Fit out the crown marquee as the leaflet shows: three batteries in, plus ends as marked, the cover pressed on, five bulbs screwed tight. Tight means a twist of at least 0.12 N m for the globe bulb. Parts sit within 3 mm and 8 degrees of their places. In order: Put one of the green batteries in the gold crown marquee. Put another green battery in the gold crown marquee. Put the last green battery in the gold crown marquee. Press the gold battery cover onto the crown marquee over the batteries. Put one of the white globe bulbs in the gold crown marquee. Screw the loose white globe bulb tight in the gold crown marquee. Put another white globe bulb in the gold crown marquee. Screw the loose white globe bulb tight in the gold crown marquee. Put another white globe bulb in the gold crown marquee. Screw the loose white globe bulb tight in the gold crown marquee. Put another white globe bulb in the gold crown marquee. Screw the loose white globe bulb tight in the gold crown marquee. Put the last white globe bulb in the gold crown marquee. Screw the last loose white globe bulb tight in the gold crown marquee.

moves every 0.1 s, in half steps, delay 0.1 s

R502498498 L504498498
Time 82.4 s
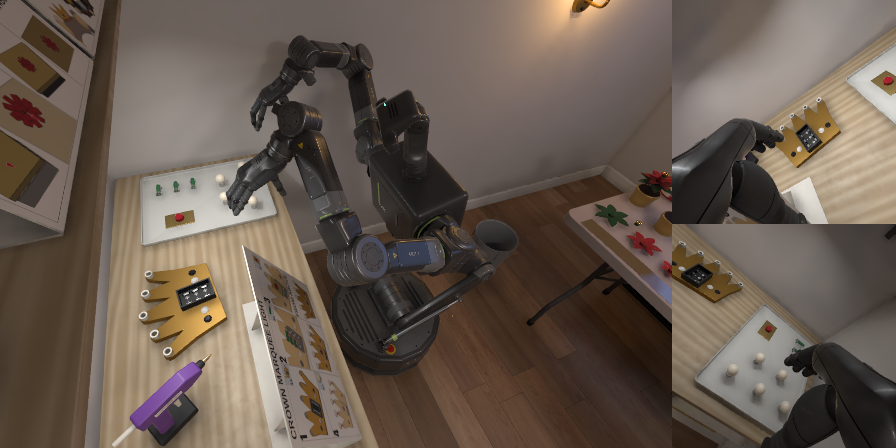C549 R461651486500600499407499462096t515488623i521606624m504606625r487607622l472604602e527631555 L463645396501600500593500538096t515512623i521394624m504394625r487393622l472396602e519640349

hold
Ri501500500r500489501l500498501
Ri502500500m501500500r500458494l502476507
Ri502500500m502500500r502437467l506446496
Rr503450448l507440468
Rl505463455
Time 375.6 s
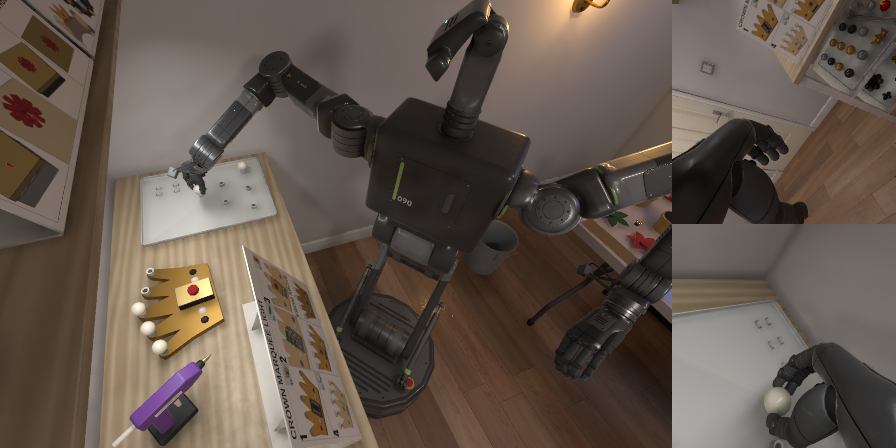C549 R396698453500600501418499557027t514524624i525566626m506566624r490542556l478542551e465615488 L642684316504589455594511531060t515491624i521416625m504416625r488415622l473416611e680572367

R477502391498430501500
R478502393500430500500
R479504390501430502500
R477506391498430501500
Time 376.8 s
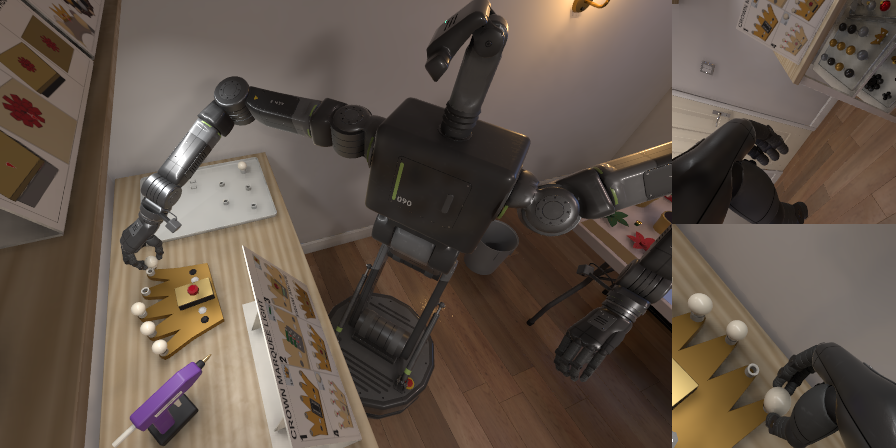C549 R379701380500600499425499434027t515524624i524566626m506565625r490543556l478542551e440620453 L642684316504589455594511531060t515491624i521416625m504416625r488415622l473416611e680572367

R489504447500498500500
R492500473
hold
hold
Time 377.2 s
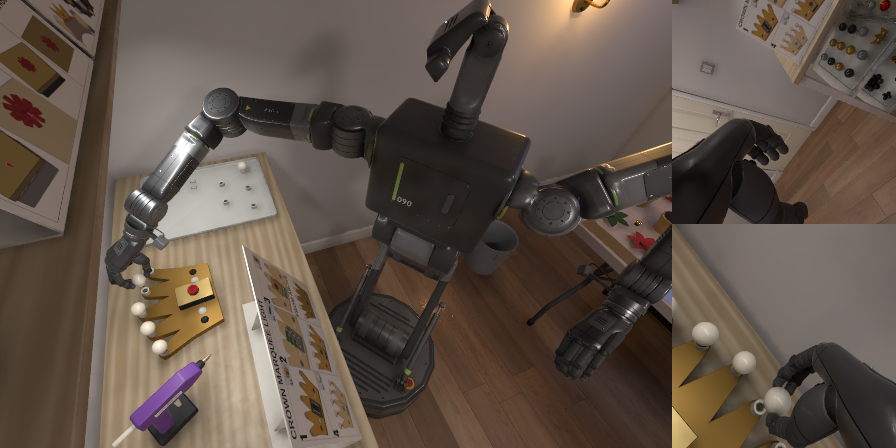C549 R378701373500600499426499433027t515524624i524566626m506565625r490543556l478542551e438621447 L642684316504589455594511531060t515491624i521416625m504416625r488415622l473416611e680572367

hold
hold
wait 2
R499500496
hold
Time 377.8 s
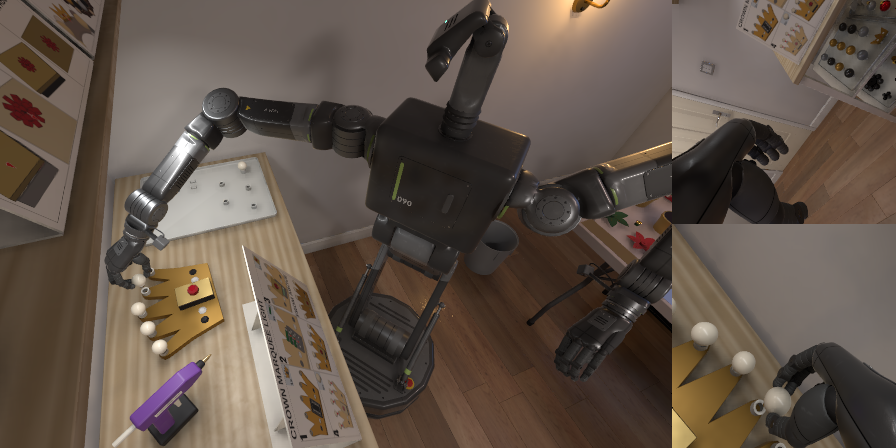C549 R378702373500600499426499433027t515524624i524566626m506565625r490543556l478542551e438621447 L642684316504589455594511531060t515491624i521416625m504416625r488415622l473416611e680572367

R499500498
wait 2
R499500498
R499506496
R498510494
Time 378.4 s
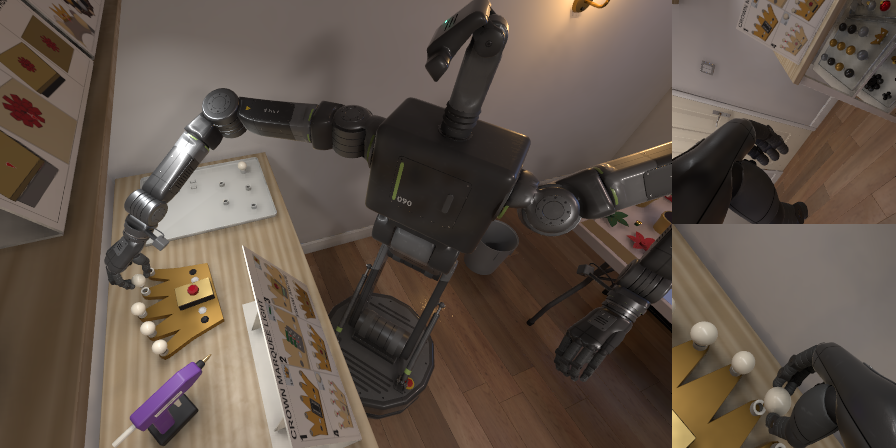C549 R377702373500600499426499433027t515524624i524566626m506565625r490543556l478542551e438621446 L642684316504589455594511531060t515491624i521416625m504416625r488415622l473416611e680572367

R499512496
R499510498
R500510500
R501510497t502519495m500494498
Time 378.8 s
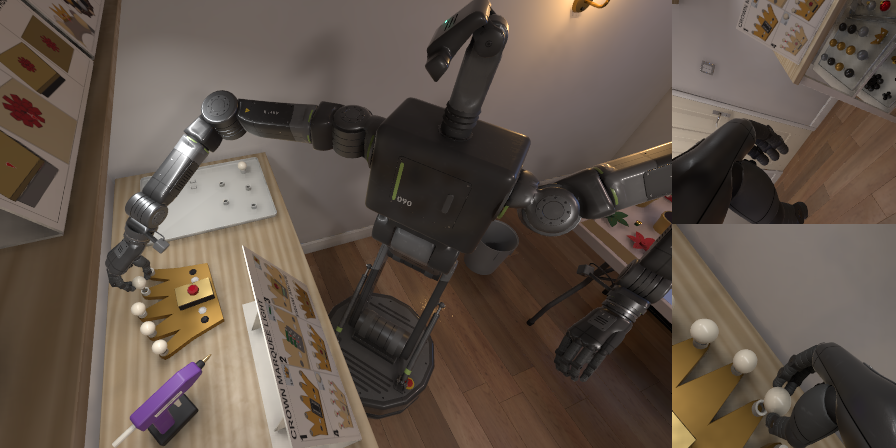C549 R377705373500600499426499433027t515524624i524566626m506565625r490543556l478542551e438622445 L642684316504589455594511531060t515491624i521416625m504416625r488415622l473416611e680572367

R501510497
R499510498
R500512500
R499512498
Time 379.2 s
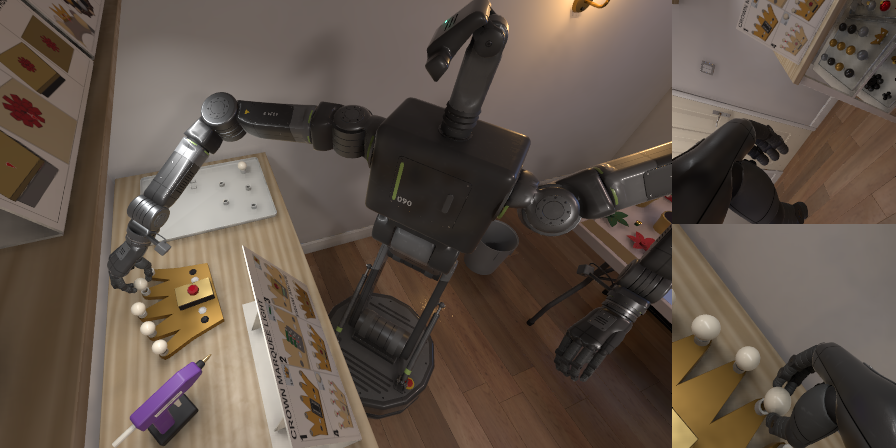C549 R377707373500600499426499433027t515524624i525566626m506566625r490543556l478542551e437623444 L642684316504589455594511531060t515491624i521416625m504416625r488415622l473416611e680572367

R497512499
R499498498i497488497
hold
hold
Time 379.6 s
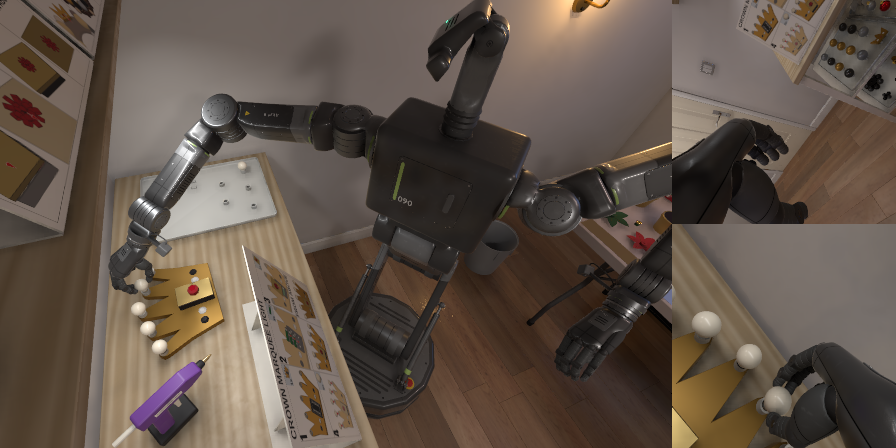C549 R377708373500600499426499433027t515525624i524567626m506566625r490543556l478542551e437623444 L642685316504589455594511531060t515491624i521416625m504416625r488415622l473416611e680572367

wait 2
R499500498
hold
R499500498500518500500
R499502498500540500500e500514500
